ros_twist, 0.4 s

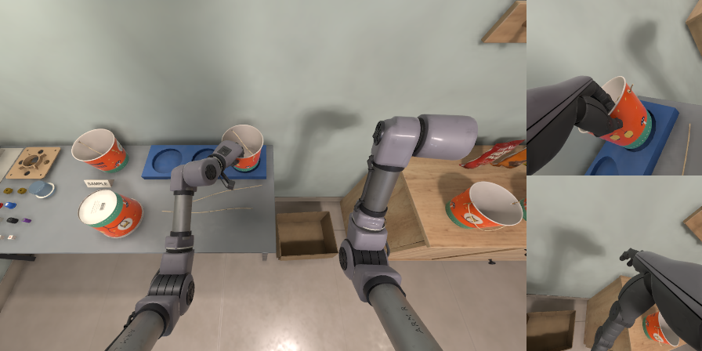R 540 -330 1136, 0 0 -100, 90 -43 0, 96, tips 15 -37 107, 29 132 104, 5 133 105, -19 133 102, -45 125 81. L 636 96 954, 34 -7 -94, -81 49 -33, 0, tips 15 -38 125, 21 -53 126, 5 -48 125, -11 -47 122, -29 -52 109. Base. Head 0 62. Camera 224 0 1596, 47 0 -88, 0 -100 0

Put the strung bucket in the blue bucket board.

right_twist: {linear: {x: 0.000, y: 0.000, z: 0.000}, angular: {x: 0.00, y: 0.00, z: 0.00}}
right_gripper: {position: 0.096}
right_thumb: {thumb_x: 0.000, thumb_y: 0.000, thumb_z: 0.000}
right_index: {index_x: 0.000, index_y: 0.000, index_z: 0.000}
right_middle: {middle_x: 0.000, middle_y: 0.000, middle_z: 0.000}
right_ring: {ring_x: 0.000, ring_y: 0.000, ring_z: 0.000}
right_little: {little_x: 0.000, little_y: 0.000, little_z: 0.000}
left_twist: {linear: {x: 0.000, y: 0.000, z: -0.037}, angular: {x: -0.02, y: 0.00, z: 0.00}}
left_gripper: {position: 0.000}
left_thumb: {thumb_x: 0.000, thumb_y: 0.000, thumb_z: 0.000}
left_index: {index_x: 0.000, index_y: 0.000, index_z: 0.000}
left_middle: {middle_x: 0.000, middle_y: 0.000, middle_z: 0.000}
left_ring: {ring_x: 0.000, ring_y: 0.000, ring_z: 0.000}
left_little: {little_x: 0.000, little_y: 0.000, little_z: 0.000}
cmd_vel: {linear: {x: 0.000, y: 0.000}, angular: {z: 0.000}}
head: {pan: 0.00, tilt: 0.00}
